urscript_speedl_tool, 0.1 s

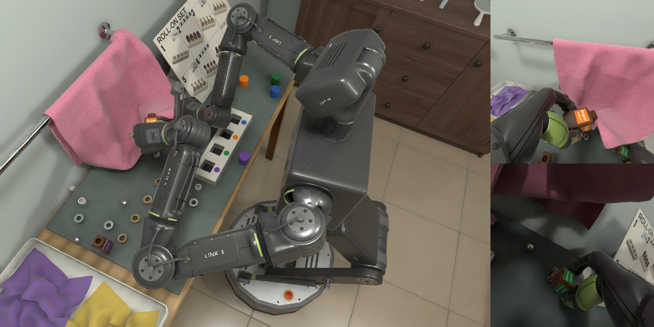R -162 1008 740, -24 95 21, -71 -32 63, 35, tips 15 22 124, 23 71 125, 7 72 125, -10 43 56, -22 42 51. L -206 788 541, -12 80 58, 98 0 20, 32, tips 15 -22 124, 23 -69 125, 6 -70 125, -10 -43 56, -22 -42 51. Base. Camera 1836, 5 87 49, 100 -6 0

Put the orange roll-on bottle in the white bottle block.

speedl(in_tool([-0.011, -0.047, 0.012, 0.00, 0.00, 0.00]), a=5) # right
rq_move(202) # right
set_thumb([0.000, 0.000, 0.000]) # right
set_index([0.000, 0.000, 0.000]) # right
set_middle([0.000, 0.000, 0.000]) # right
set_ring([0.000, 0.000, 0.000]) # right
set_little([0.000, 0.000, 0.000]) # right
speedl(in_tool([0.000, 0.000, 0.000, 0.00, 0.00, 0.00]), a=5) # left
rq_move(210) # left
set_thumb([0.000, 0.000, 0.000]) # left
set_index([0.000, 0.000, 0.000]) # left
set_middle([0.000, 0.000, 0.000]) # left
set_ring([0.000, 0.000, 0.000]) # left
set_little([0.000, 0.000, 0.000]) # left
set_base([0.000, 0.000, 0.00])
